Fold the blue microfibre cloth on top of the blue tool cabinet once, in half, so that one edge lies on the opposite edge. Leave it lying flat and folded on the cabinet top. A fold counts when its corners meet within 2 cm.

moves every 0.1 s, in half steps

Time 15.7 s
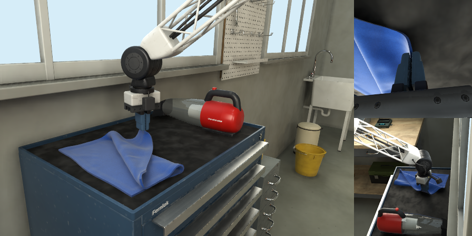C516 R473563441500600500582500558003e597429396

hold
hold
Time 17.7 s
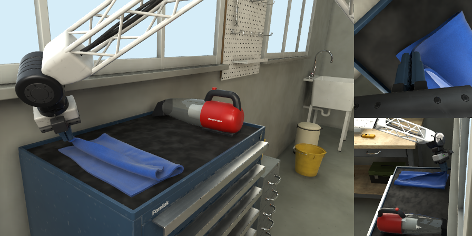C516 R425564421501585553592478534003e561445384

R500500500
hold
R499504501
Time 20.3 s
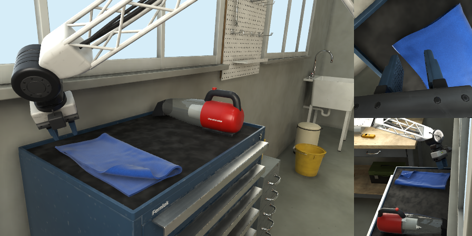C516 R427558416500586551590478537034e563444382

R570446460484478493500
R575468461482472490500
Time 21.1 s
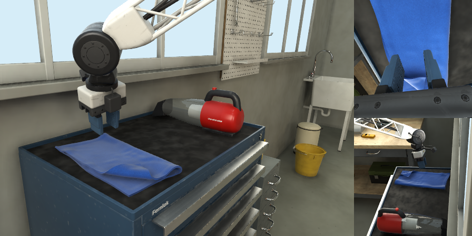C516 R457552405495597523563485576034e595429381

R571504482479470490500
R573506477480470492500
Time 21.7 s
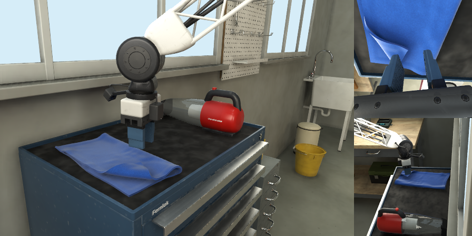C516 R480560396499600502535499594034e611424381

R527518487
R507506496499498499500
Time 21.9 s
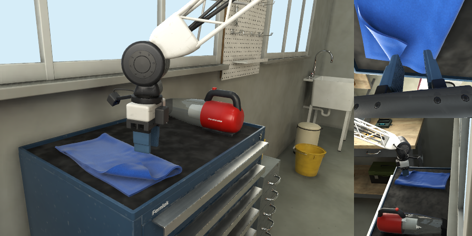C516 R482561395500600501534499594034e612424381

hold
hold
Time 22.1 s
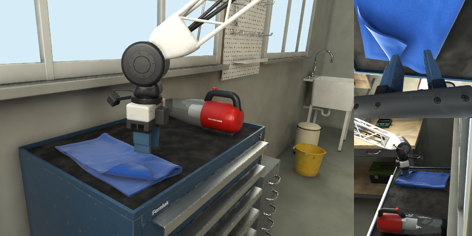C516 R482561395500600501533500594034e612424381

R490508496500492500500
R482520493500484500500
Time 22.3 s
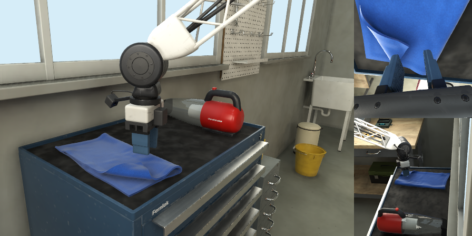C516 R481562394500600501530500596034e611425381

R480538492500482500500
R483548492500484500500
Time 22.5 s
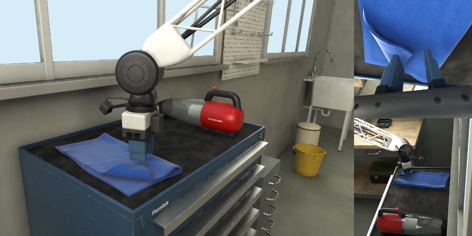C516 R479567393500600501523500597034e607426381

R489544494500490500500
R496532499500496500486
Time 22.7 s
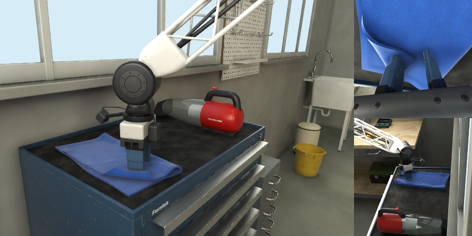C516 R478571393500600501520499598034e603427381

R500516497
R500506494500500500474
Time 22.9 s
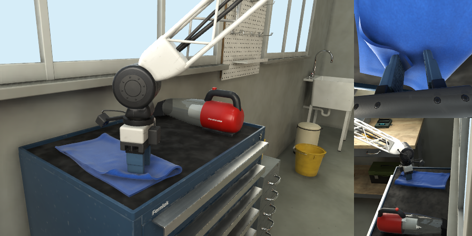C516 R478572393500600501520499598034e602428381

R499500493
R499500493500500500467
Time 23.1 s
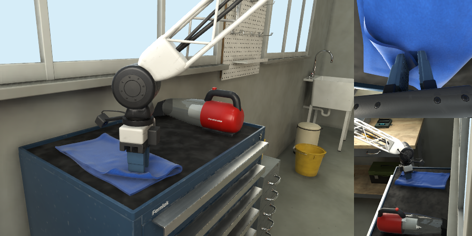C516 R478572392500600501520499598012e602428381

R497500492
R498502490
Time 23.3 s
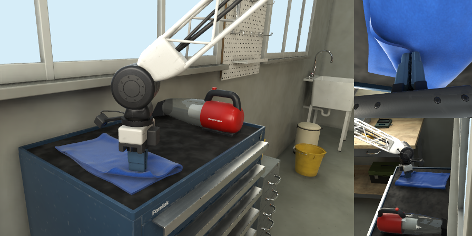C516 R478572391500600501520499598003e602428381

R500502492
R499500493
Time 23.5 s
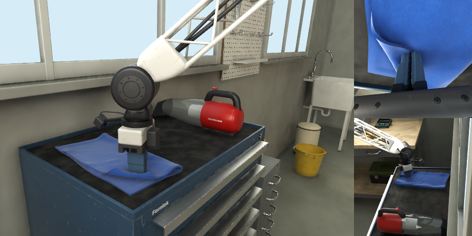C516 R478573390500600501520499598003e602428380

hold
R499500496
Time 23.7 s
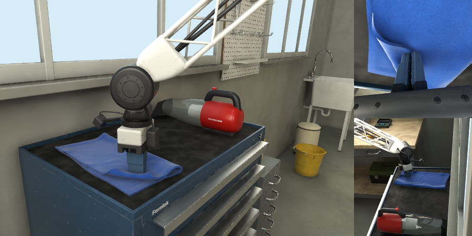C516 R477572390500600501520499598003e602428380

hold
R500498497
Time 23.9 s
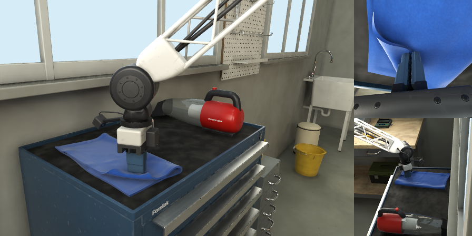C516 R477572389500600501520499598003e601428380

R500494494506500500500
R500488492513498498500
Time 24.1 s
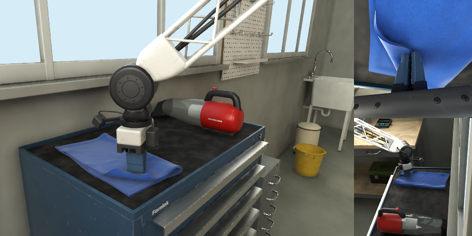C516 R477572389500600504520496598003e602428380

R500484486518496498500
R500482483523496497500
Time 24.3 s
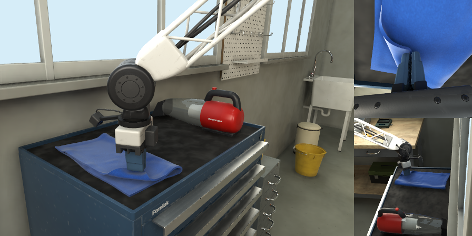C516 R477570387501599511518489598003e603427378

R500482483523498497500
R500482486520498497500
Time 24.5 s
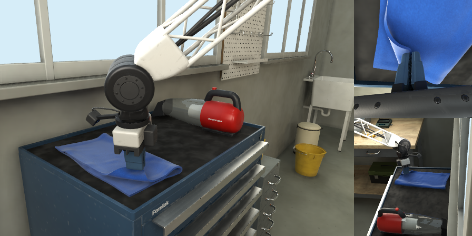C516 R477568385502598519517481597003e603427377

R500490492513498498500
hold
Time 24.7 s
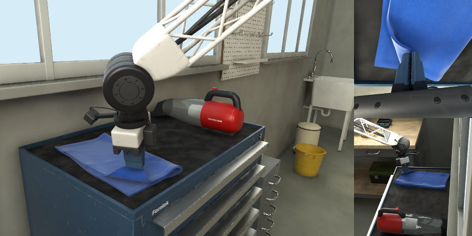C516 R477567384502597522517477596003e603427376

R500500500
hold
R500500497503500500500
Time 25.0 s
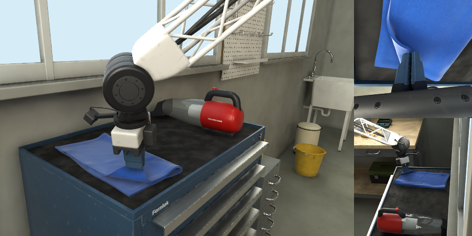C516 R477567385502597522517477596003e603427376

R500504486513498498500
R501508473524496496500
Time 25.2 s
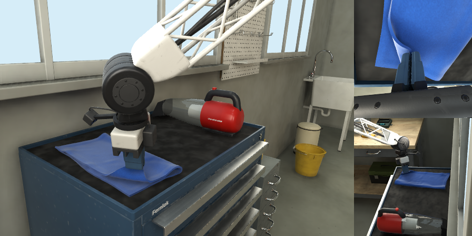C516 R477567383503596526516474595003e603427375

R501510465528496494500
R501510465528494494500
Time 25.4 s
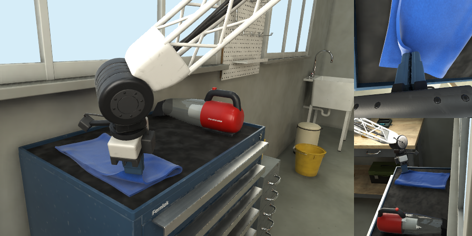C516 R477568380504593536514464592002e600428373

R500510469525496494500
R500508475521496496522
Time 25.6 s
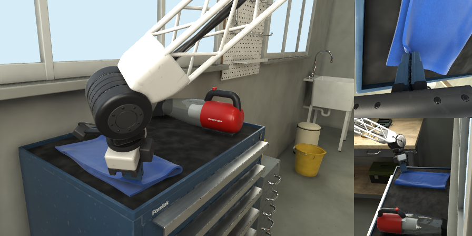C516 R477569376505589545511455588002e598429370

R500502486513498498500
R501496496
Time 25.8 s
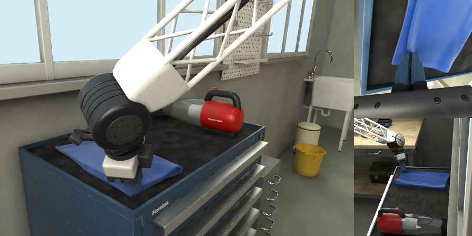C516 R477570374506587550510450586002e596430369

R500496500
R500498500
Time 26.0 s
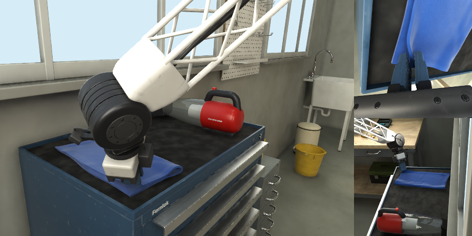C516 R477569374506587550510450586017e597430369

hold
hold
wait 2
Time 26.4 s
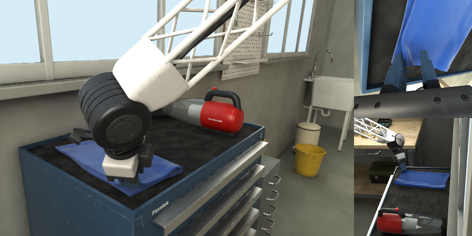C516 R477569374506586550510450586024e597430369

R499476493497500500513
R498450487492502500533
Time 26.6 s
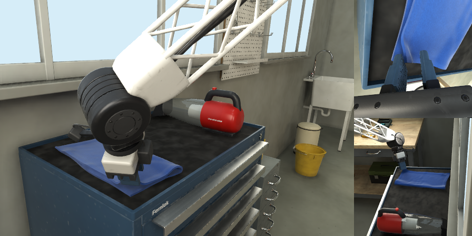C516 R477566373506587549510451587027e598429369

R503428491483504503500
R511418500477504503539
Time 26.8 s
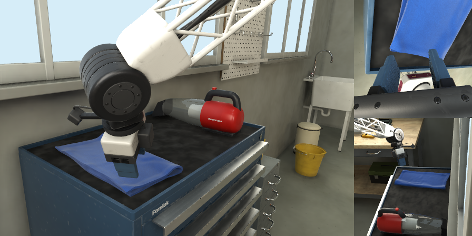C516 R478557373505591542512458590056e603427370

R523414514473504505500
R531420528472506506521
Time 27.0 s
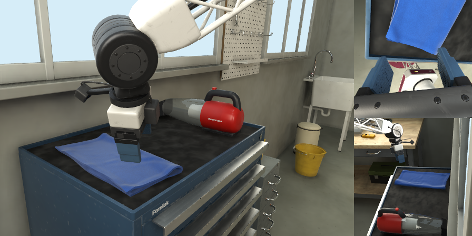C516 R481548375504594533515467593080e612424372

R539430538470506505500
R543436545470506505508
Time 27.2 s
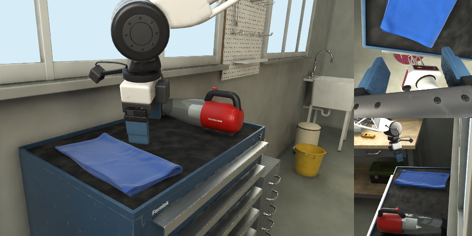C516 R485541379503598522517478596091e621422375

R547444552470506505500
R549452556470506505500
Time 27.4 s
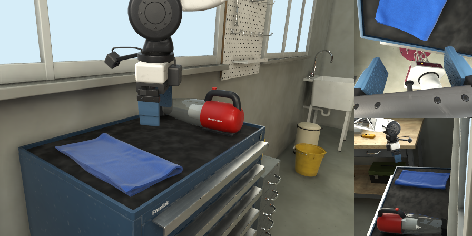C516 R490535385501599511520489597092e630420377

R542464549477504503500
R530476535484502502500
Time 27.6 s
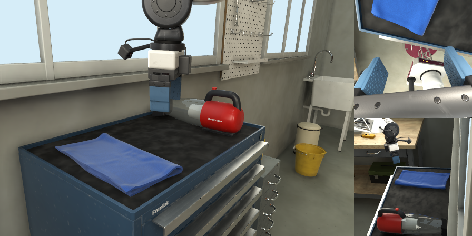C516 R495532390500600503521497598092e637419377

R516490518492502500500
hold
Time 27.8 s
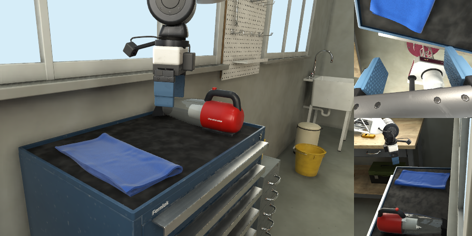C516 R496531391500600500522500598092e639419378

R500500500500500500500
R500500500
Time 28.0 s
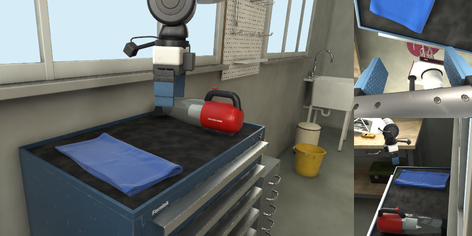C516 R496531391500600500522500598092e639419378

hold
hold
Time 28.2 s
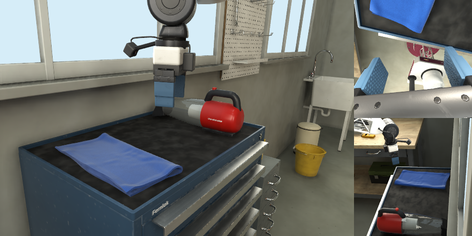C516 R496531391500600500522500598092e639419378

hold
hold
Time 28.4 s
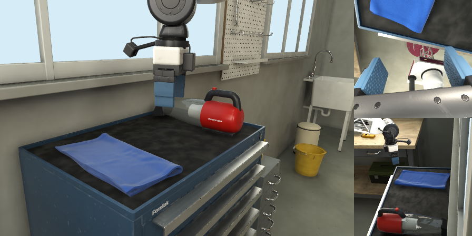C516 R496531391500600500522500598092e639419378

hold
hold
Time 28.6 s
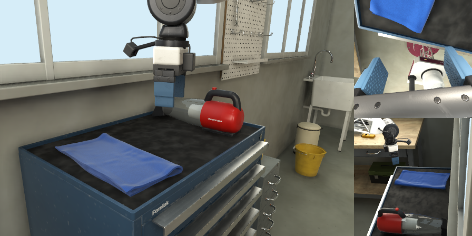C516 R496531391500600500522500598092e639419378

done
